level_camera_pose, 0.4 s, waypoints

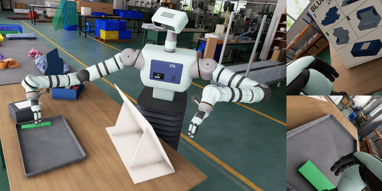R -497 623 960, 0 100 0, 44 0 -90, 42, tips 12 12 105, 18 66 105, 3 67 105. L 280 520 797, 0 100 0, 57 0 82, 32, tips 12 -17 104, 18 -61 105, 4 -62 105. Base. Camera 1462, 4 40 91, 100 -10 0
R376656490500600500544500410042t500500500i500500500m500500500 L570630449500600500557500582032t500500500i500500500m500500500 B500500500

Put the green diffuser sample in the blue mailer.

R376661490500600501544500410042t500499500
